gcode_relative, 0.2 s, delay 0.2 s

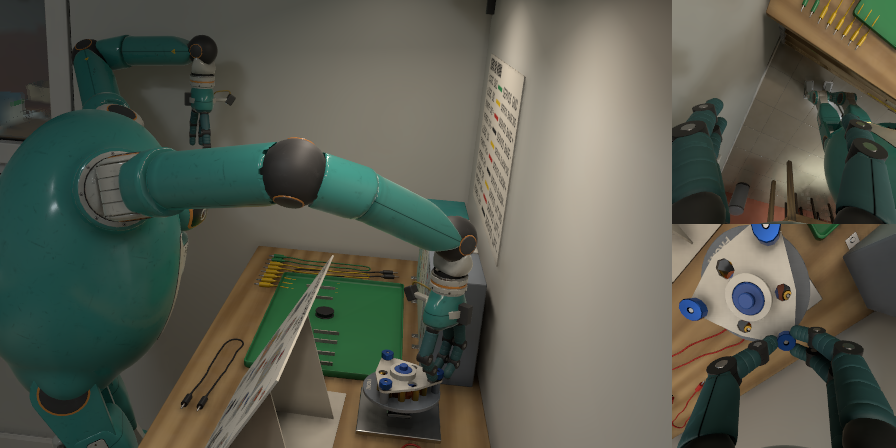R 505 -461 99, 0 0 -100, 88 47 0, 12, tips 0 -15 146, 12 15 146, -12 14 146. L 253 375 298, 0 0 -100, 0 -100 0, 126, tips 0 75 145, 12 -74 147, -12 -74 147. Base. Camera -51 -1385 691, 34 89 -31, 94 -34 7

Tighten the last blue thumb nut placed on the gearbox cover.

T1 G91 G1 X0.4 Y-0.6 Z0.1 A0.0 B0.0 C16.4 S13.3
T1 M100 (thumb) 0.0 -7.9 2.5
T1 M100 (index) 0.0 5.5 1.5
T1 M100 (middle) 0.0 5.1 1.5
